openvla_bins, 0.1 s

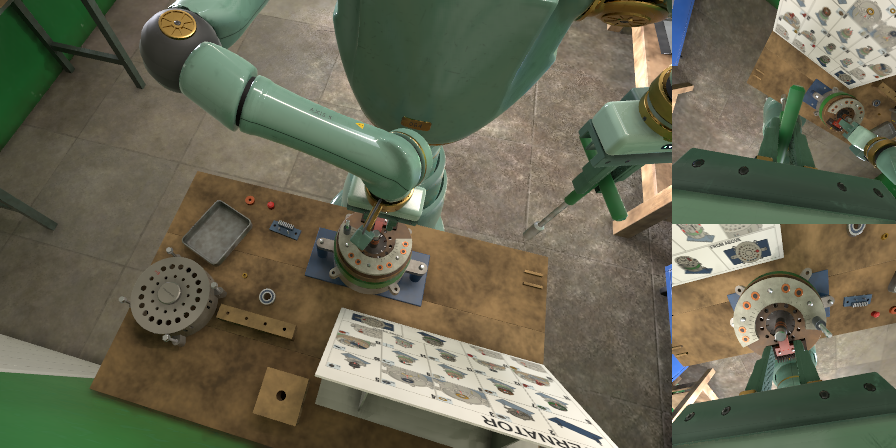R 78 -5 676, 1 34 94, -97 -24 10, 28. L 316 -51 466, 0 41 91, -100 6 -3, 14. Base. Camera 1574, 0 -41 -91

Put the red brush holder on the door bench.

128 130 132 128 128 128 64 128 128 128 128 128 128 0 128 128 128
